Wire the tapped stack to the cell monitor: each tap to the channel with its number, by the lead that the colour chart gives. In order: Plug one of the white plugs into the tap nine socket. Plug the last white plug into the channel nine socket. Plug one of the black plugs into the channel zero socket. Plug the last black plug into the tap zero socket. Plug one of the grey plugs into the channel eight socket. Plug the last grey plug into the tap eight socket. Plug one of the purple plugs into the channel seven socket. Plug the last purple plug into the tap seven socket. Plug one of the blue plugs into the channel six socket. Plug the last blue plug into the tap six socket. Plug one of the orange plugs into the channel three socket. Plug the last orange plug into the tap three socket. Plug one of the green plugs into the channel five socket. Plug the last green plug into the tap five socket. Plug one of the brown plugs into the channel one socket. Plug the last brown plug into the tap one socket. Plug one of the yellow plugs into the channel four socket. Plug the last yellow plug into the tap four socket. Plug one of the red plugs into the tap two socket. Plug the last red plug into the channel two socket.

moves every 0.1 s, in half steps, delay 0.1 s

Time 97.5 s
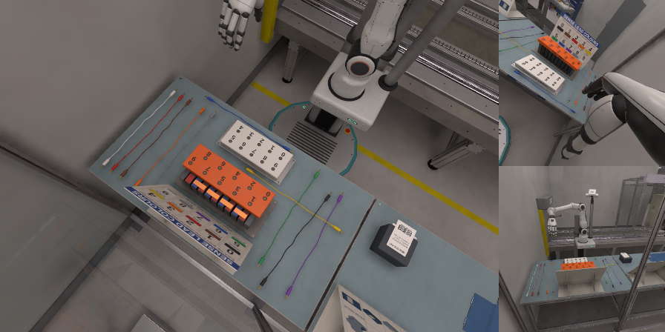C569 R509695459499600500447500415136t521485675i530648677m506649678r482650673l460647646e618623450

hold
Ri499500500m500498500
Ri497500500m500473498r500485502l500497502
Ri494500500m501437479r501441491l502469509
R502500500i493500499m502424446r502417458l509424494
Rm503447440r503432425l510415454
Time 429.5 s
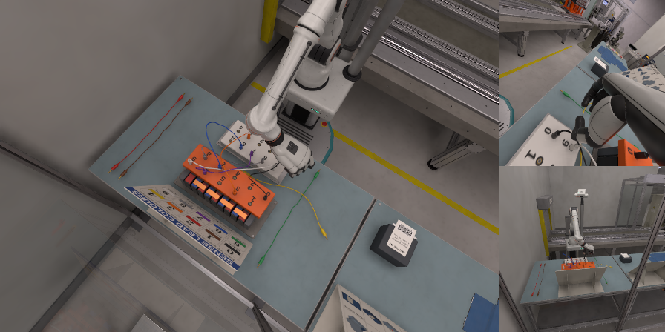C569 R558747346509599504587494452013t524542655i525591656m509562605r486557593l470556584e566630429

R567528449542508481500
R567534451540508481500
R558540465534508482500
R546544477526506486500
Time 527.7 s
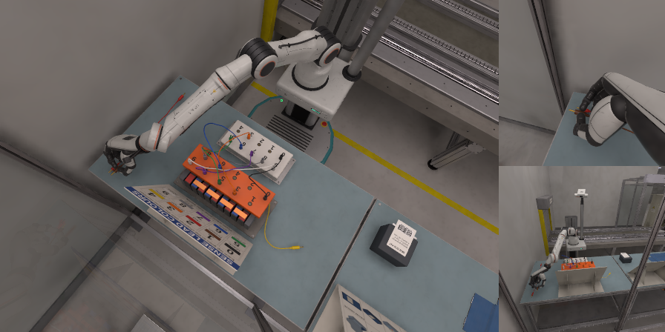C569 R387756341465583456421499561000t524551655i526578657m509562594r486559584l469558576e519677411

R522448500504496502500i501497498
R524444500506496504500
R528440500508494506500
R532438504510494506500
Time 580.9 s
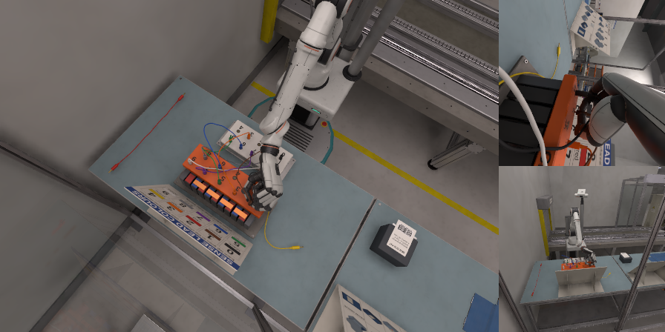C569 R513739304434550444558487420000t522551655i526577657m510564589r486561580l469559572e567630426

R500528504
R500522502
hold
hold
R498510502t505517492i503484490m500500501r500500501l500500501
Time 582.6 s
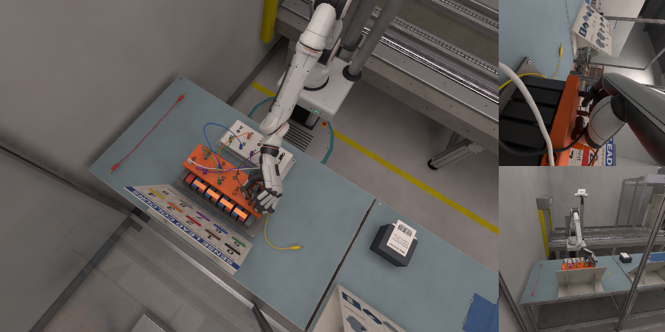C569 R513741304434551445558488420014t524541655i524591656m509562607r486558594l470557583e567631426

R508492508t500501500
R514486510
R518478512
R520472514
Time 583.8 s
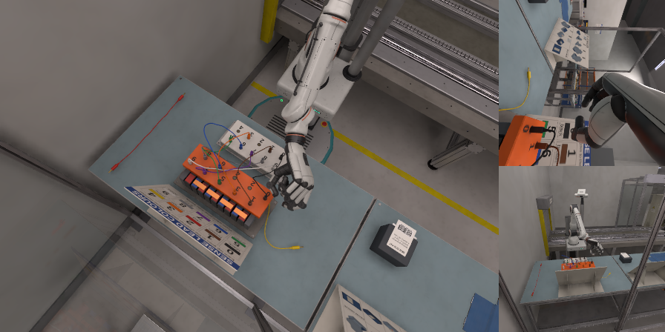C569 R536715300444555437560474424013t525542655i525591657m509562606r486557594l470556584e579624443

R516512468501492462500
R514520472505492462500
R514524472506492464500
R512526472510492464500
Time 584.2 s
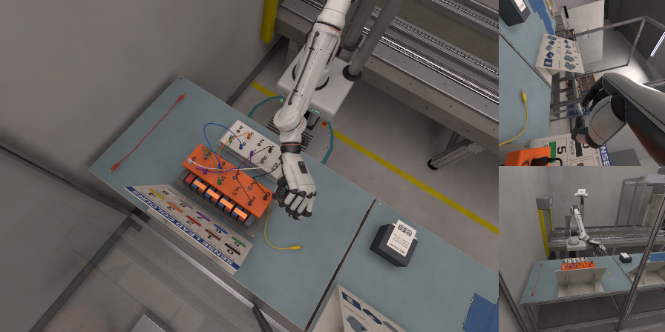C569 R542719293465568436555460427013t525542655i525591657m509562606r486557594l470556584e575626436

R512528474512494464500
R510528476514494464500
R510530476516494466500
R508532476518496466500
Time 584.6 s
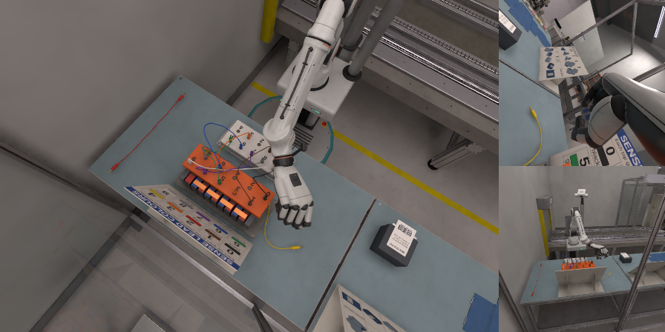C569 R545726287488581443548454425013t525542655i525591657m509562606r486557594l470556584e570630426

R508534476520498468500
R508534478522498470500
R508536478524500472500
R508536478524502474500
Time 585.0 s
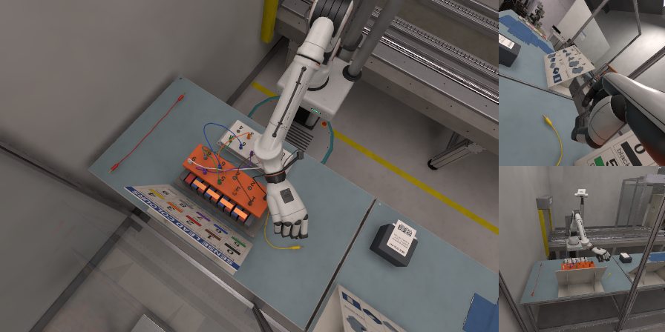C569 R549735282509590457539457418013t525542655i525591657m509562606r486557594l470556584e564637416

R508538480526502476500
R508540480528504478500
R508542482530506480500
R508542484532508482500
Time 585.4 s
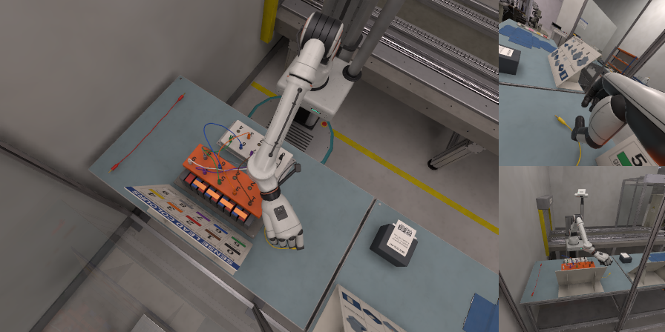C569 R551745278524594477531470410013t525542655i525591657m509562606r486557594l470556584e559645405

R506544484532510486500
R506546486530512490500
R506544492526512494500
R506542494522512496500
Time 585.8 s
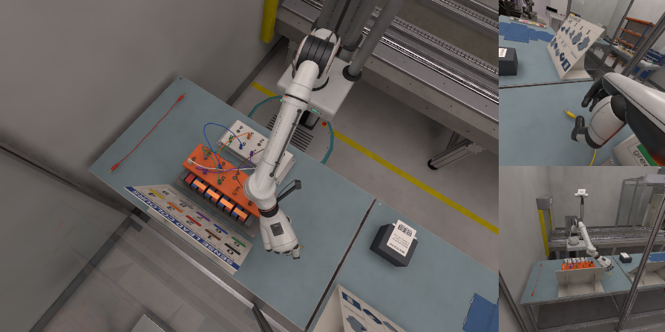C569 R553756276533594498522491403013t525542655i525591657m509562606r486557594l470556584e557656395

R504532498514508498500
R502524500508504498500
R502510502
hold
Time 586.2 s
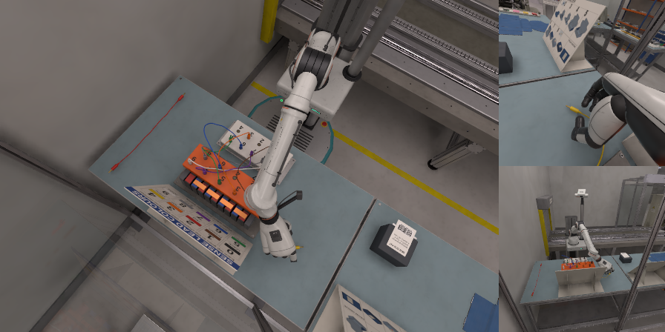C569 R554763275536593507517501402013t525542655i525591657m509562606r486557594l470556584e557662390

R500496502
hold
hold
R504500498
R508504490
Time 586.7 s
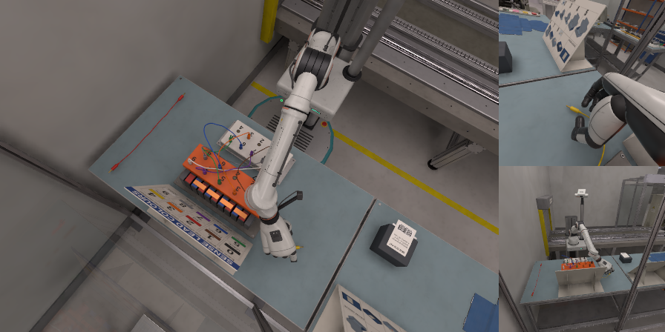C569 R554763275536593506517500401013t525542655i525591657m509562606r486557594l470556584e557662391

R516514480
R522526474
R522540478
R512544486498502502500
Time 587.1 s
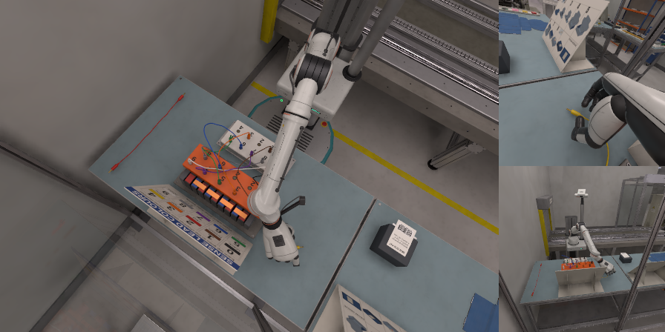C569 R558766271536593507517500402013t525542655i525591657m509562606r486557594l470556584e558666387

R504538494
R502526500
R500516502
R500510504
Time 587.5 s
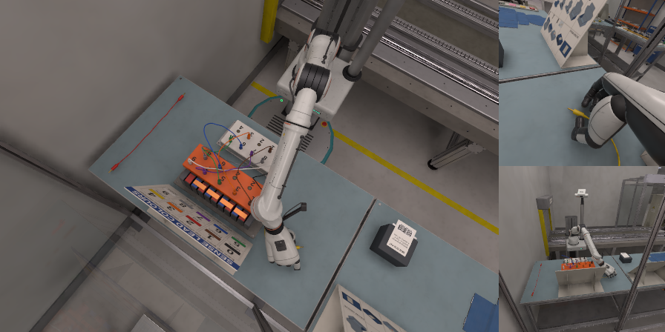C569 R559775268535593506517500401013t525542655i525591657m509562606r486557594l470556584e558671384

hold
R500500504500500500500
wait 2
Rt500504500i501495500
hold
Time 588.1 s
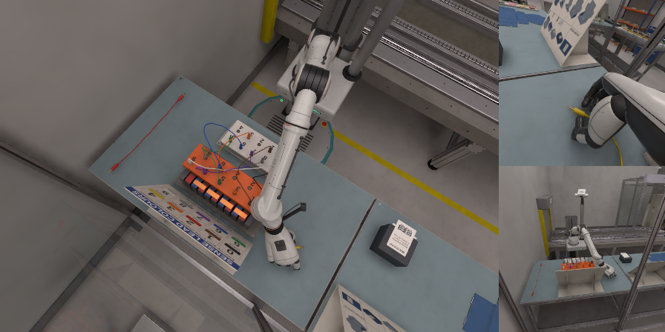C569 R559776268535594506517500401013t525542654i525591656m509562606r486557594l470556584e558672384

Rt500504500
R500500502t500503500i500495500
hold
Rt499503500i500495500
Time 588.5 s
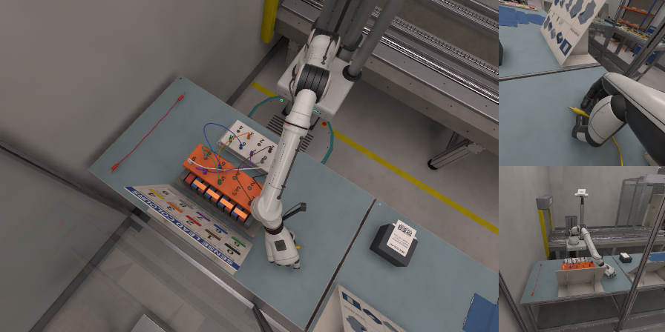C569 R559776268535594506517500401006t525547654i526585656m509562606r486557594l470556584e558672384

Rt499503500i500495500
Rt499503500
Rt500504500i501495500
Rt500499500i501495500
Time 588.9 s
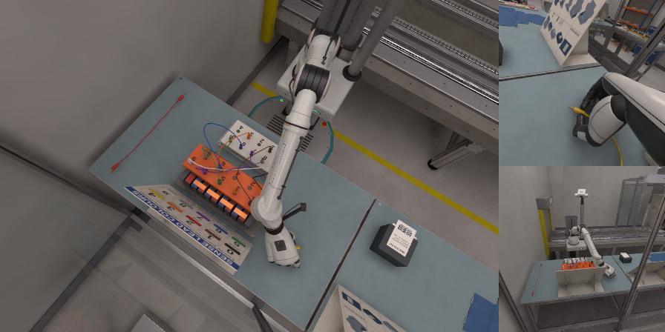C569 R559776268535594506517500401001t525549654i526580657m509562606r486557594l470556584e558672384

Rt500500499i500499499m500500499
Rt500503499i500498498m500500497r500500497l500500498
Rt500506498i500496497m500499495r500500496l501500496
Rm500500495r500500496l501501496
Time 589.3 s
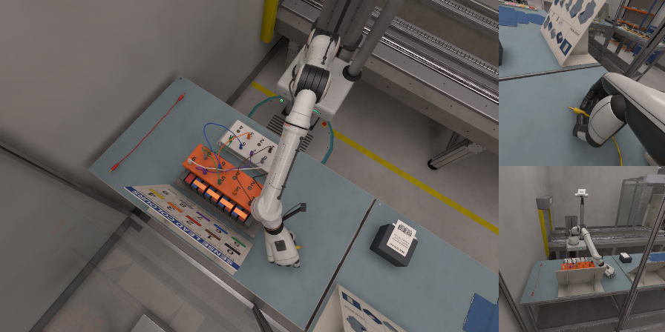C569 R559776268535594506517500401000t525549654i526579656m509562604r486557592l470556583e558672384

Rt501506498i501495498m500500495r500500496l501501496
Rm500500496r500500496l501501497
Rm500500496r500501496l500501497
Rm500500496r500501496l500501497
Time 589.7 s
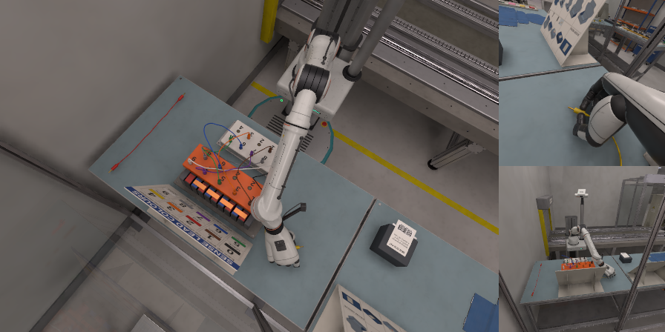C569 R559776269535594506517500401000t525550654i526578656m509562597r486557586l470557577e558672384

Rm500500496r499501496l500501497
R500494502t501510497i502491496m500501496r499501497l500501497
R500488502t502516493i503486492r499502498
R500478504498500502500m500501497r500502498
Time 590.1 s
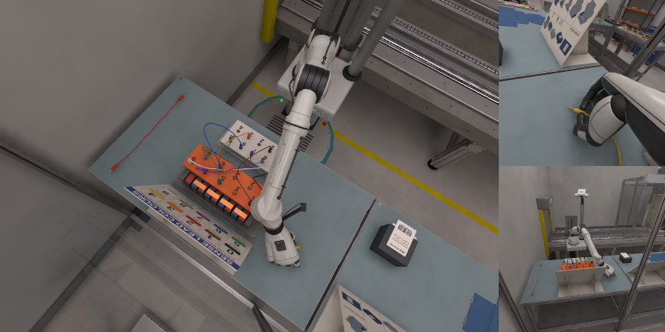C569 R560776268535593506517500401000t525551654i527578656m509563592r486559582l469559574e558672384

R502470504496500502500t501510496i500490495m500501497r500502497l500501498
R506458506t501506498i499493497
R510442508496498500500
R520424512494496502500t502508497i502492496
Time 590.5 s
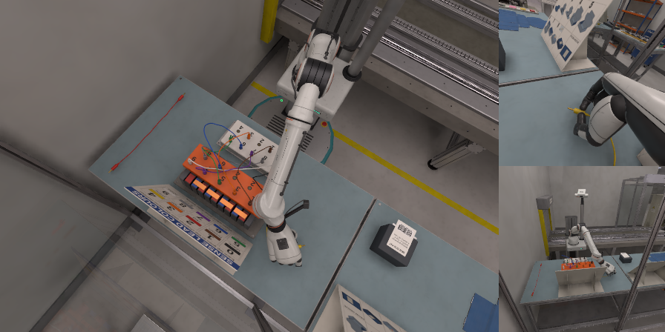C569 R560769269534594504517498401000t524551654i526578657m509564589r486561579l469560572e559667386

R530412516494496502500t502510495i502491494
R542412521494492504500t502508496i501492495
R552418527490486506500t502510496i501491495
R562422531486478508500t502511495i502489494
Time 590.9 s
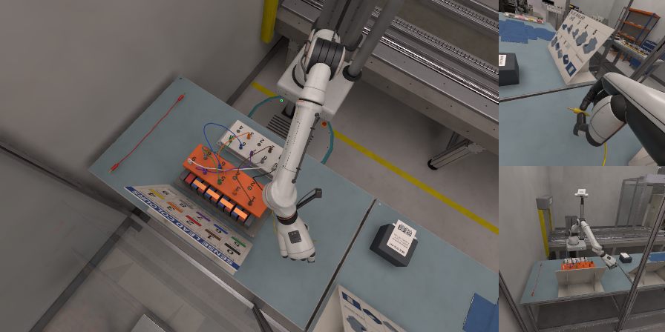C569 R568751272531595500521493403000t524551654i526578656m509564589r486561579l469560572e563655393

R564428535480472512500t502513494i502488493
R564436535476466516500t503515493i503486492
R564442537470462520500t503516492i503485491
R558448535468460522500
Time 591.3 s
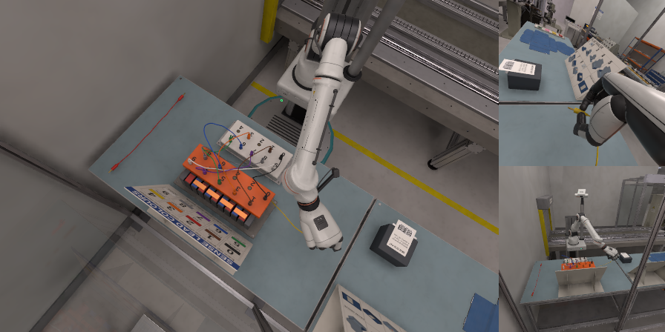C569 R581737278521597489543481412000t524552654i526577656m509564589r486561579l469560572e571643404

R552452533468462522500t503517492i503484491
R546456529468464522500
R542458527466466524500
R538458527466468526500
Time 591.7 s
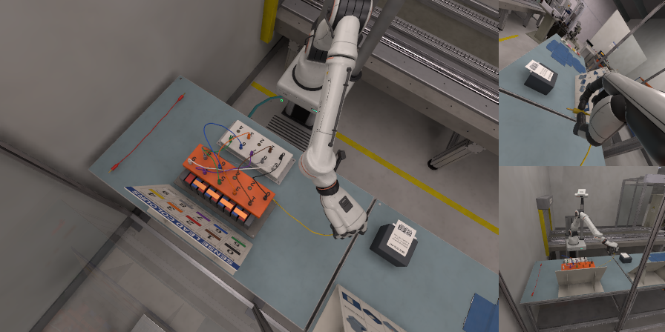C569 R592727283509594468569471434000t524552655i531577656m509564589r486561579l469560572e576635414

R536458524466470526500
R532456522464472526500t504518490i498485491
R528452522462474525500
R524444524462474527500
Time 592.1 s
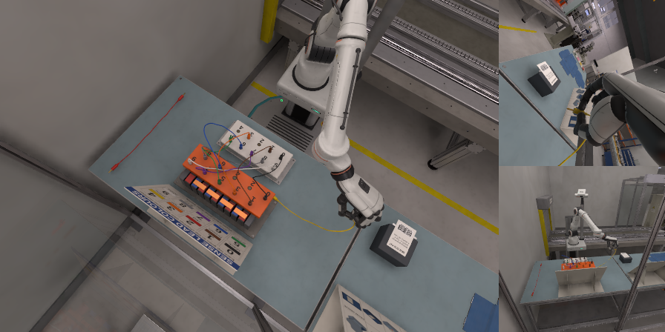C569 R599717286499583444587473458000t524552655i528577656m509564589r486561579l469560572e580629425

R522440522462476527500t504516492i503486492
R520432522460478529500t504518491i503485491
R514424524460482529500
R506414524460486527500i499484490
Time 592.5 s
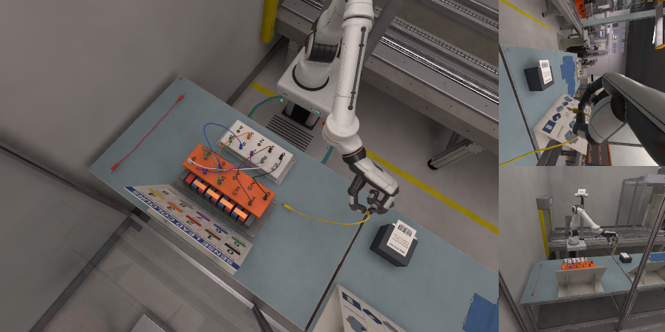C569 R603702290494562422597484480000t526551655i532577657m509564589r486561579l469560572e583625437

R498412524466490522500t503519490
R492410524470494518500
R484410524474500514500t503516491i500486491
R478412522478502508500t504516492i501487492
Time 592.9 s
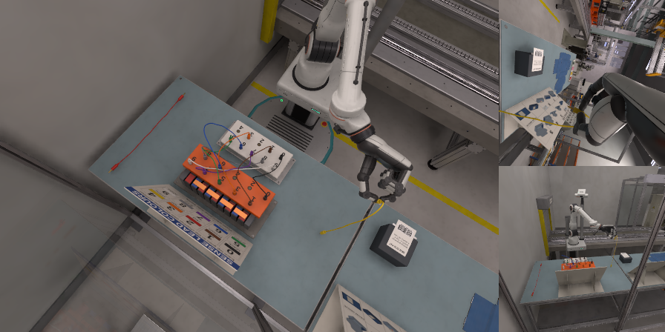C569 R602679294490536407599497488000t525552655i526577656m509564589r486561579l469560572e585622455

R476416524482504504500t504517491
R474422522484504504500t504518490i503485491
R476436518488504502500t503517491i502486492
R482452514492504500500i502485492
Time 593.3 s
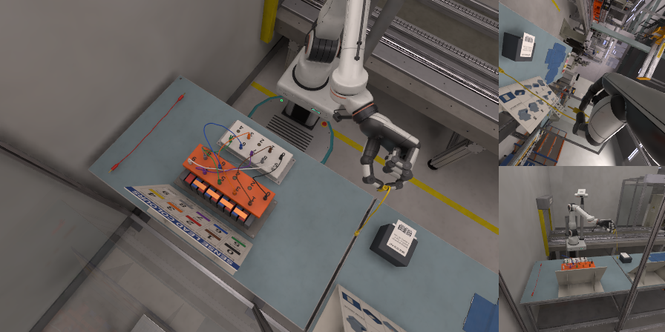C569 R598663298487526404599499487000t526552655i527577657m509564589r486561579l469560572e585622463

R488468510494504500500t503518490i502484490
R492482506t502515493i497487492r499501499
Rt502510495i496491494m500501499
Rt503511494i502492495
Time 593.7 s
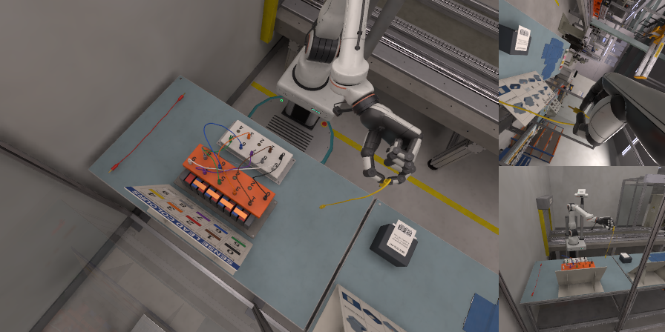C569 R595657300485523404599498485000t526551655i526577657m509564588r485561579l469560572e586623467

Rt503509495i501494496
Rm500500501
Ri501493497
Rm500499501
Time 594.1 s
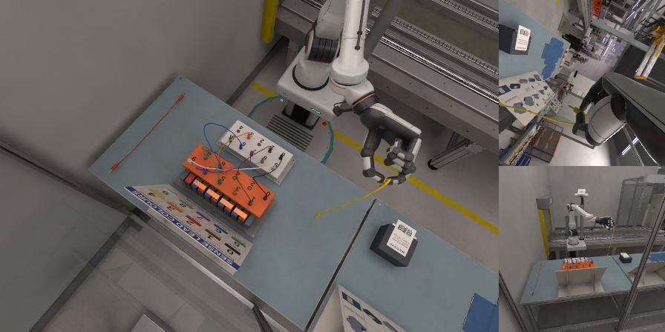C569 R595658300485522404599498485000t526551655i526578657m509565588r485561579l469560572e586623467

hold
hold
hold
hold
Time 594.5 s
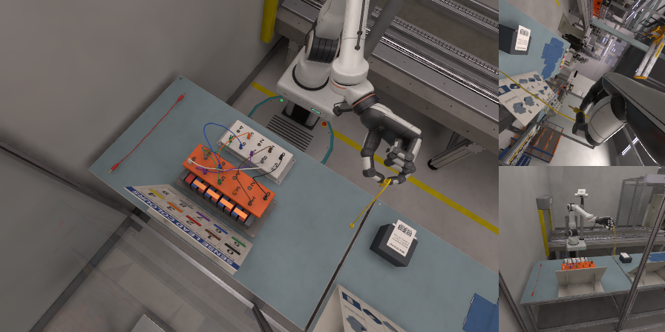C569 R595658300485522404599498485000t527551655i526578657m509564589r485561579l469560572e586623467

hold
hold
hold
hold
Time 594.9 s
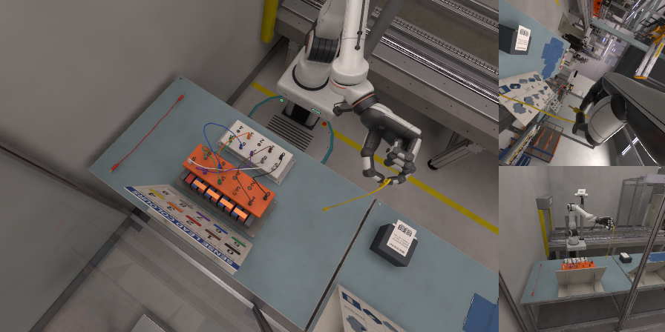C569 R595658300485522404599498485000t527551655i526578657m509564589r485561579l469560572e586623467

hold
hold
hold
Rt500509496
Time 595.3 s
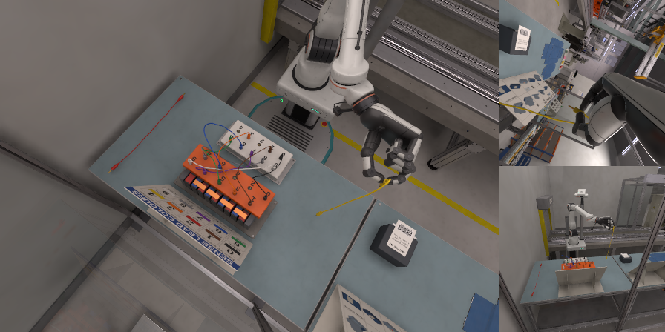C569 R595658300485522404599498485000t527551655i526578657m509564589r485561579l469560572e586623467

hold
hold
hold
hold
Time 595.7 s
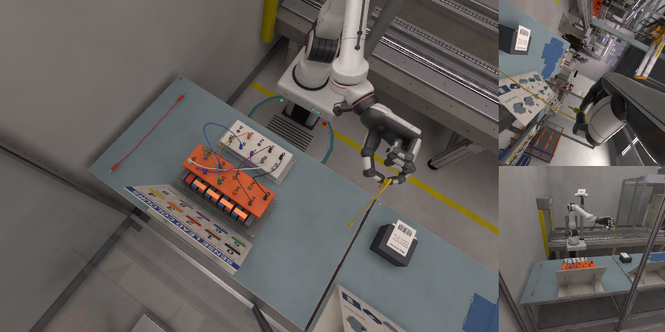C569 R595658300485522404599498485000t526552655i526578657m509564589r485561579l469560572e586623467

hold
hold
hold
hold
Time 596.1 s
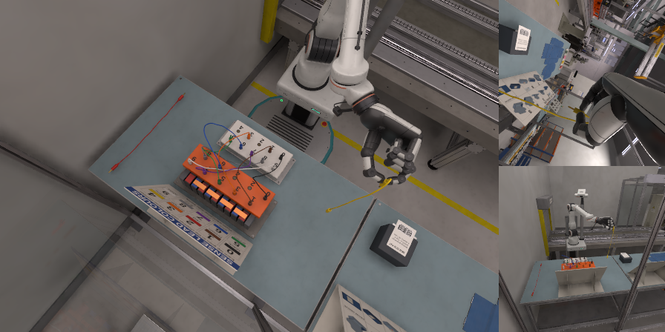C569 R595658300485522404599498485000t526552655i526578657m509564589r485561579l469560572e586623467

hold
hold
hold
hold
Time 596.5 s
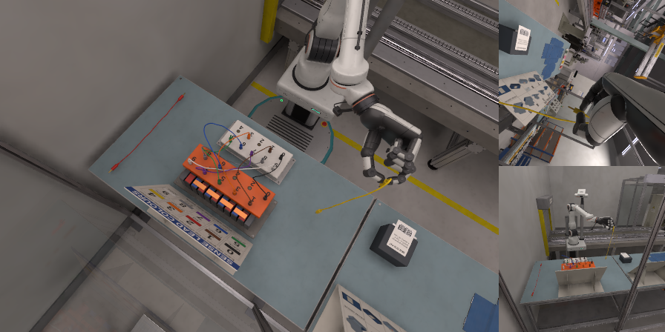C569 R595658300485522404599498485000t526552655i526578657m509564589r485561579l469560572e586623467

hold
hold
hold
hold
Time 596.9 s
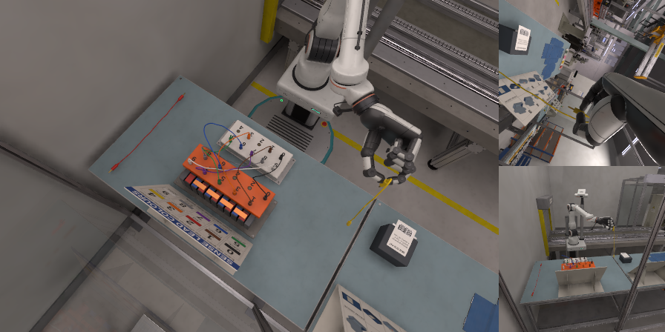C569 R595658300485522404599498485000t526552655i526578657m509564589r485561579l469560572e586623467

hold
hold
hold
hold
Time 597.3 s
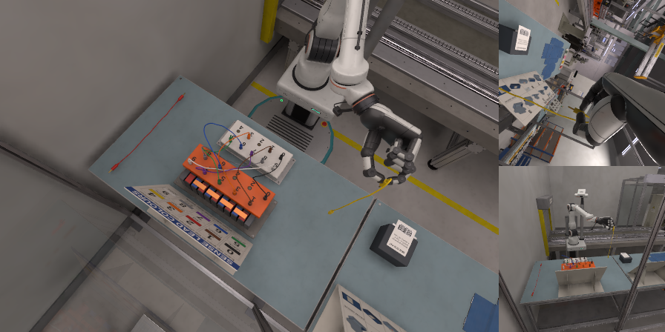C569 R595658300485522404599498485000t526552655i526578657m509564589r485561579l469560572e586623467

hold
hold
hold
hold
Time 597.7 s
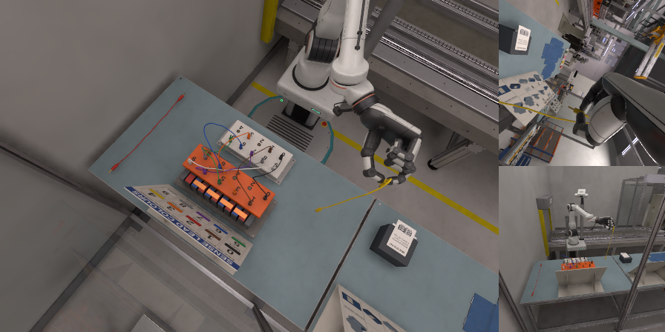C569 R595658300485522404599498485000t526552655i526578657m509564589r485561579l469560572e586623467

hold
hold
hold
hold
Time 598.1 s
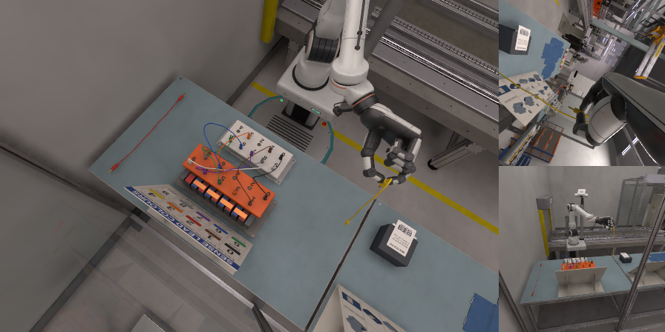C569 R595658300485522404599498485000t526552655i526578657m509564589r485561579l469560572e586623467

hold
hold
hold
hold
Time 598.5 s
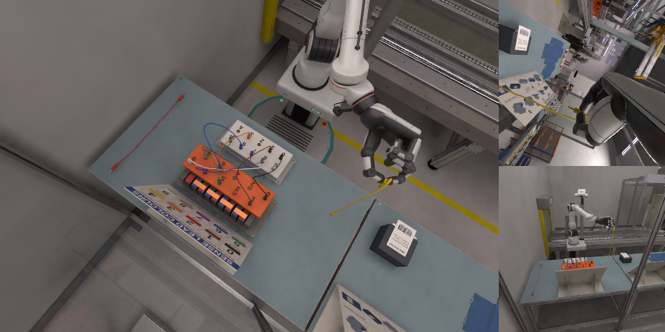C569 R595658300485522404599498485000t526552655i526578657m509564589r485561579l469560572e586623467

hold
R492488506
R486474514
R474450526t501510495i502492496
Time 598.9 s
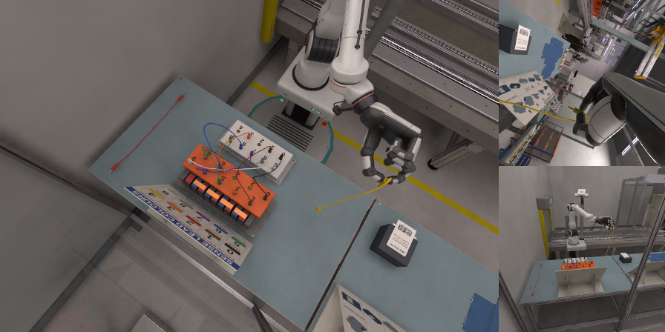C569 R594656300485522404599498485000t526552655i526578657m509564589r485561579l469560572e586623467

R462432533t500509495i501493496
R445416545t501510495i502492496
R433414553t501511494i502490495
R423416559t501513493i502488494
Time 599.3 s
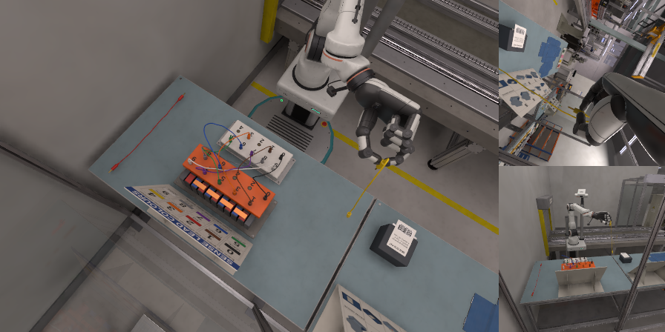C569 R585641309486522403599498485000t526552655i527578657m509564589r485561579l469560572e589623473

R419426561t501515492i502487493
R413436563t502517491i503485491
R409444563t502518490i503484490
R405452565i502483490
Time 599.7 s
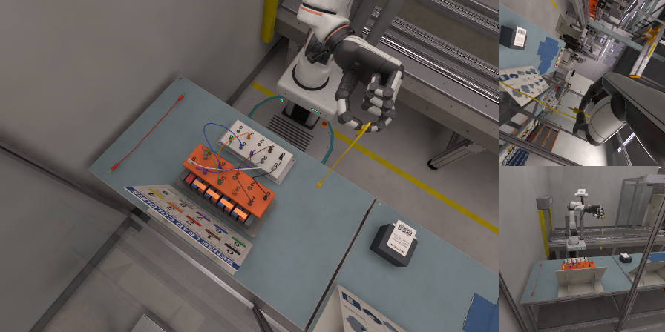C569 R568626323486522403599498486000t526552655i530578657m509564589r485561579l469560572e594624476

R401458567
R399466567t503518490i498483489
R397474567
R397478567
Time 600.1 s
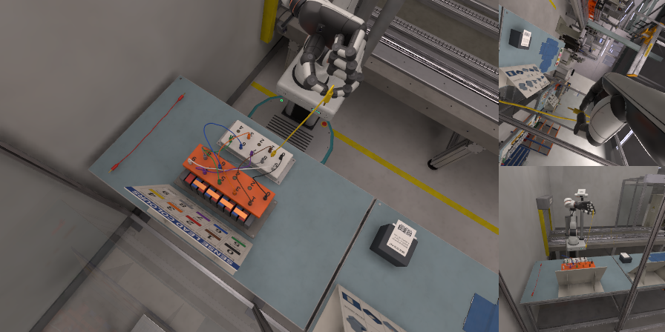C569 R548618338486522403599499486000t524552655i526578658m509564589r485561579l469560572e598624471

R393482567
R393490567
R391494567500502500500
R391498565
